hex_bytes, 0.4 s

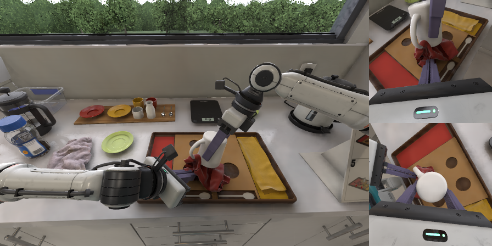R 94 369 313, -36 93 -6, 57 27 78, 76. L 20 432 260, 51 70 49, 70 -1 -71, 2. Base. Head -3 39. Camera 466, 0 63 78, 100 0 0

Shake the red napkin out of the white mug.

7DB81C84699092B73F7A58068017FA800800800FF1800800800800800
